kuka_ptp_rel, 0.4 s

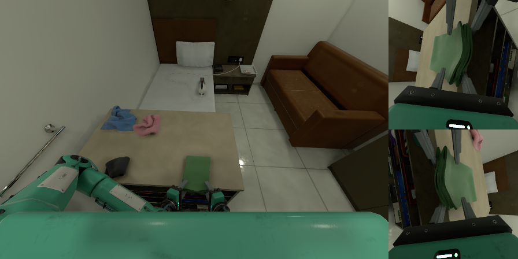R joints 7 41 -83 128 -45 -65 0, 321 -62 826, 79 33 -51, 55 -3 83, 40. L joints 48 33 -125 128 -36 -80 24, 327 45 826, 74 -42 -52, -56 4 -83, 40. Torso joints 719. Base. Head 0 50. Camera 130 0 1505, 64 0 -77, 0 -100 0

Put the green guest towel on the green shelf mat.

R: PTP_REL {A1 -0.26, A2 -0.14, A3 -0.05, A4 -0.42, A5 -0.32, A6 0.17, A7 0.26}
R: GRIP(23.8)
L: PTP_REL {A1 -0.34, A2 -0.04, A3 -0.15, A4 -0.32, A5 -0.53, A6 -0.05, A7 0.15}
L: GRIP(23.7)
